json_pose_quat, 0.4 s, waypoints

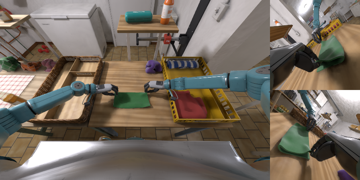R 465 -88 39, 9 40 -91, 28 87 41, 0, tips 16 42 122, 21 56 125, 4 53 123. L 445 139 38, 13 -43 -90, -32 84 -44, 1, tips 16 -40 123, 21 -55 124, 4 -56 124. Base. Head 0 57. Camera 127 0 581, 54 0 -84, 0 -100 0
{"right": {"position": [0.465, -0.088, 0.039], "rotation": [0.015, 0.149, 0.967, 0.207], "gripper": 0.000, "thumb": [0.016, 0.042, 0.122], "index": [0.021, 0.056, 0.125], "middle": [0.004, 0.053, 0.123]}, "left": {"position": [0.445, 0.139, 0.038], "rotation": [0.025, -0.174, 0.958, -0.227], "gripper": 0.001, "thumb": [0.016, -0.040, 0.123], "index": [0.021, -0.055, 0.124], "middle": [0.004, -0.056, 0.124]}, "base": [0.000, 0.000, 0.000], "head": [0.001, 1.000]}

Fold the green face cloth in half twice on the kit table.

{"right": {"position": [0.469, -0.088, 0.025], "rotation": [0.033, 0.155, 0.966, 0.204], "thumb": [0.016, 0.049, 0.120], "index": [0.021, 0.049, 0.122]}, "left": {"position": [0.448, 0.139, 0.026], "rotation": [0.043, -0.174, 0.958, -0.225], "gripper": 0.000, "thumb": [0.016, -0.048, 0.120], "index": [0.020, -0.049, 0.122], "middle": [0.004, -0.054, 0.123]}}
